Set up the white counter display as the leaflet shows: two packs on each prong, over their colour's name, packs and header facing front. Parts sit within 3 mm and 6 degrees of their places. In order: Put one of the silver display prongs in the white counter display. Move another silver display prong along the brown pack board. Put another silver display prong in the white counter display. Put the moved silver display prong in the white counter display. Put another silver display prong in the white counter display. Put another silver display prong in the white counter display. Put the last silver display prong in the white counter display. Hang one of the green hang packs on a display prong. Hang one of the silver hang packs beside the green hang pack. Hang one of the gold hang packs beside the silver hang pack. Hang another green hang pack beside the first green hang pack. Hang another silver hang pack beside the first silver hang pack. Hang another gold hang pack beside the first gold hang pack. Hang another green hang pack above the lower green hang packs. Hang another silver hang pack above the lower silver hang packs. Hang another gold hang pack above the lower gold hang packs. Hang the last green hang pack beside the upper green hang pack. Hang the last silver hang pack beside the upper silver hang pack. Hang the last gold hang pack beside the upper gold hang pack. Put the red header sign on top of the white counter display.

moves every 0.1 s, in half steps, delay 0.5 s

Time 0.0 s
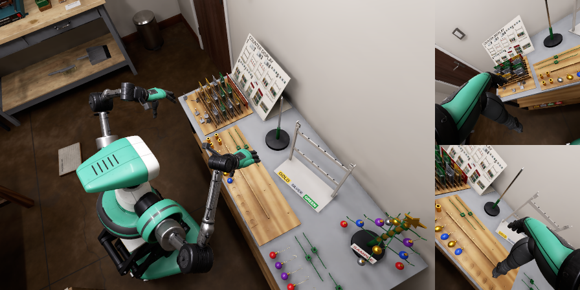C559 R494753372500600499574501568096t515488623i521606624m504606625r487607622l472604602e452740282 L409741446500600500426500432096t515512623i521394624m504394625r487393622l472396602e326739462

hold
R498494499 L498494499
R497480498e492480497 L495480496501500498500e515498507
R495464496501500498500e488458493 L494464495e523490510
R494450495e485442491 L494452495e521476506
R495446496501500498500e485438496 L495446496e520468500
R498448499e486438499 L498448499e517468498
R502456501e488444499 L502456501e511468496
R502460501e490448497 L502462501e505468496
R500460500e490448497 L502462501501500498500e504468495
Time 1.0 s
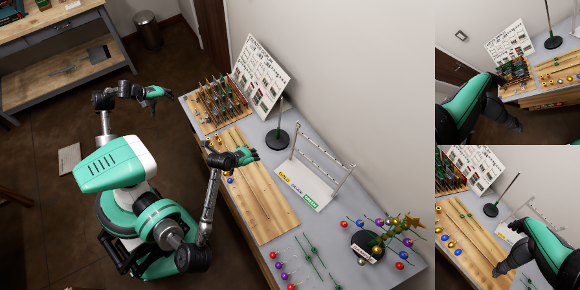C559 R493745371500600500574500568096t515488623i521606624m504606625r487607622l472604602e449732281 L408734445501600500426501432096t515512623i521394624m504394625r487393622l472396602e330736464

R500462500e491450495 L500462500e502468494
R500462500e491450498 L500462500e505468494
R502464501e493450500 L502462501e506470495
R502464501e493450500 L502462501e506468495
R502462501500500500500e493450500 L502464501500500503500e508468493
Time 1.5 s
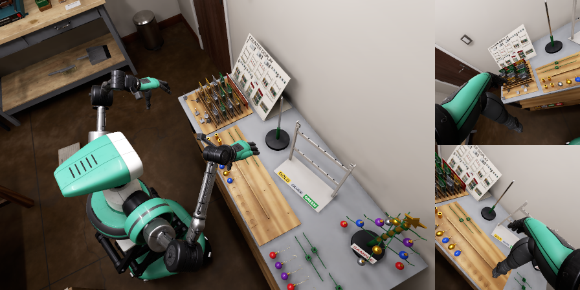C559 R493733371501600500574500568096t515488623i521606624m504606625r487607622l472604602e446716281 L408721445501600501426501432096t515512623i521394624m504394625r487393622l472396602e332727462

R502464501e494452501 L502466501e506470495
R502470501499500502500e496454502 L503470502e501470496
R503480502e498460499 L503478502e495474496
R503494502 L502492504
L502500504
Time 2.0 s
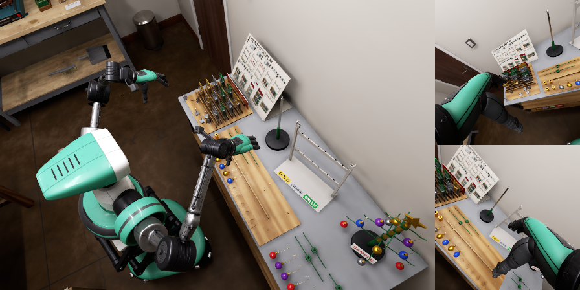C559 R493722372500600500574500568096t515488623i521606624m504606625r487607622l472604602e444702281 L408711445500600501426501432096t515512623i521394624m504394625r487393622l472396602e334718461

R502502501 L503502502499500502500
hold
hold
L497496498
B502498495
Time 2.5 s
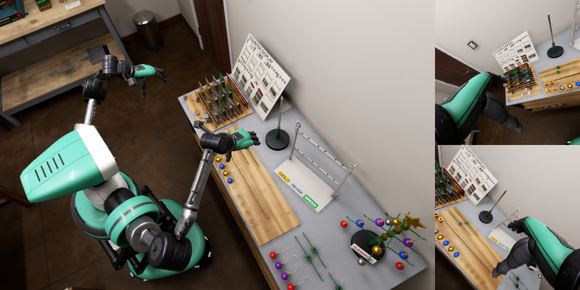C559 R494719372500600499574501568096t515488623i521606624m504606625r487607622l472604602e444694281 L408707446500600501426500432096t515512623i521394624m504394625r487393622l472396602e333714460

B508495485
B514491473
L510502500500500500500 B520487462
B525483452
B529480443
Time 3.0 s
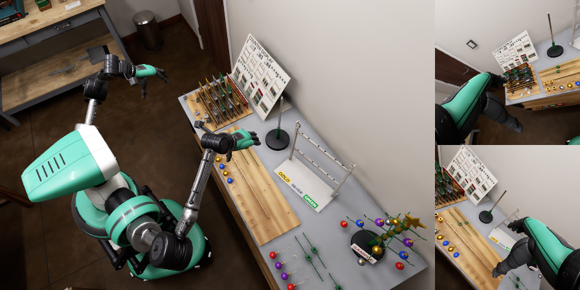C559 R494718371500600499574500567096t515488623i521606624m504606625r487607622l472604602e444694280 L409706446499600500426500433096t515512623i521394624m504394625r487393622l472396602e335714460

B532477436
B535475431
B536474428
B536474428
B535475430
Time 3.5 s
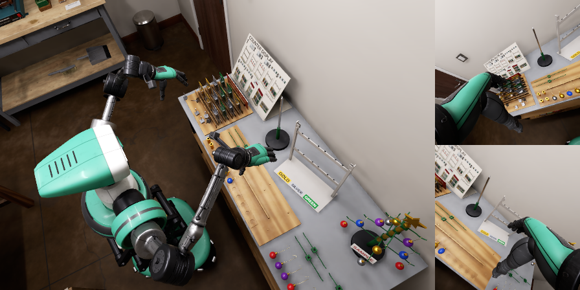C559 R513718347500600499585501553096t515488623i521606624m504606625r487607622l472604602e447694268 L443707435500600500415500447096t515512623i521394624m504394625r487393622l472396602e367714463

B534477434
B530479440
B526482448
B521486458
L494496501 B516490470
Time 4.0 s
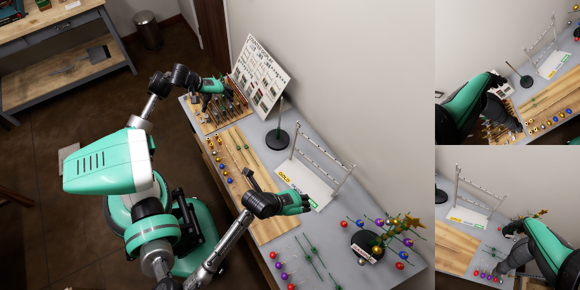C559 R531718308499600500595501531096t515488623i521606624m504606625r487607622l472604602e447694246 L484707411500600500405500469096t515512623i521394624m504394625r487393622l472396602e421714455

B510494482
hold
hold
hold
hold
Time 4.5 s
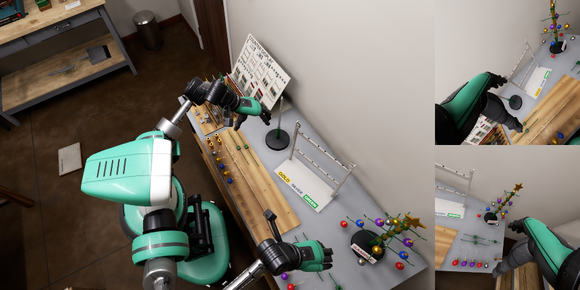C559 R538719277499600500599501514096t515488623i521606624m504606625r487607622l472604602e443694232 L510707387500600501401500486096t515512623i521394624m504394625r487393622l472396602e456714441

hold
hold
hold
hold
hold
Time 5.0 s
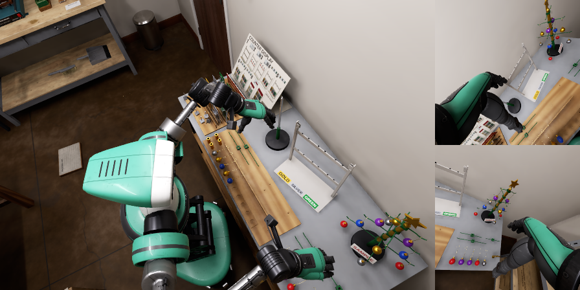C559 R537718276500600500599500512096t515488623i521606624m504606625r487607622l472604602e443694231 L510706386500600500401500488096t515512623i521394624m504394625r487393622l472396602e458714440

hold
E504502
E523509
E554521
E588534
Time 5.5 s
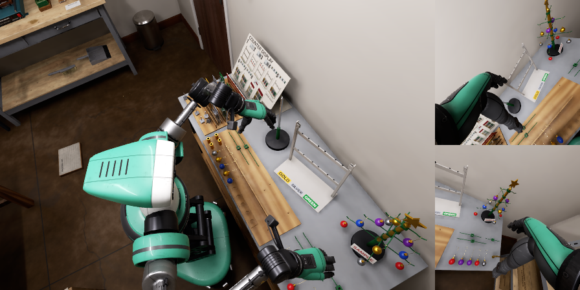C559 R537718276500600500599501512096t515488623i521606624m504606625r487607622l472604602e443694231 L510706386500600500401500488096t515512623i521394624m504394625r487393622l472396602e458714440

E613545
E623549
E616546
E592536
E557523
hold
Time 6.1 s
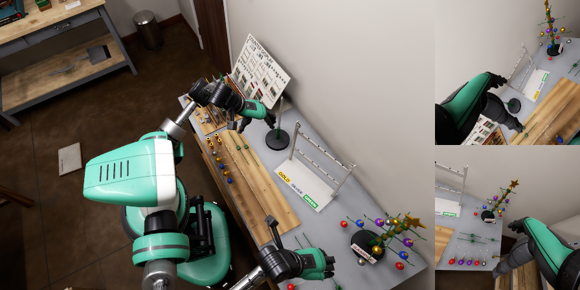C559 R537718276500600500599501512096t515488623i521606624m504606625r487607622l472604602e443694231 L510706385500600500401500488096t515512623i521394624m504394625r487393622l472396602e458714440

hold
hold
hold
hold
hold
